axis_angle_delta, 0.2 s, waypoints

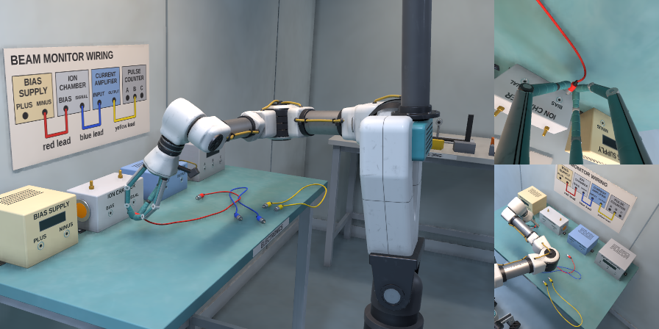R 648 17 51, 45 4 -89, -9 100 0, 5, tips 0 -19 198, 1 2 198, -5 1 200. Base. Camera -110 1046 525, 39 -88 -26, -91 -42 4

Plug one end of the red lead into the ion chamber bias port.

position: 3.0 0.5 -0.9; rotation: 0.44 -0.70 -0.55 0.6; gripper: 2.3; thumb: 0.0 1.7 -0.5; index: -2.4 -1.4 -1.2; middle: 2.8 -1.4 -1.5
base: 0.0 0.0 0.0
